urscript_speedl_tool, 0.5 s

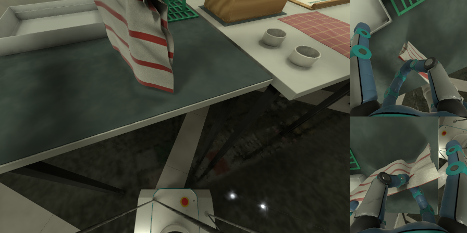R -48 26 240, 1 99 17, -55 15 -82, 0, tips 0 -8 120, 76 0 122, 0 5 118, -75 0 121. L -176 5 395, 7 99 16, 77 -15 62, 0, tips 0 3 119, 77 0 121, 0 -2 118, -76 0 122. Base. Head 0 56. Camera 231, 0 83 56, 100 0 0

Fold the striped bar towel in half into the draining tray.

speedl(in_tool([0.040, -0.047, 0.000, 0.15, -0.04, -0.36]), a=5) # right
rq_move(255) # right
set_thumb([0.000, 0.000, 0.000]) # right
set_index([0.000, 0.000, 0.000]) # right
set_middle([0.000, 0.000, 0.000]) # right
set_ring([0.000, 0.000, 0.000]) # right
speedl(in_tool([-0.032, -0.010, -0.008, -0.15, 0.06, -0.37]), a=5) # left
rq_move(254) # left
set_thumb([0.000, 0.000, 0.000]) # left
set_index([0.000, 0.000, 0.000]) # left
set_middle([0.000, 0.000, 0.000]) # left
set_ring([0.000, 0.000, 0.000]) # left
set_base([0.000, 0.000, 0.000])
set_head([0.00, 0.00])
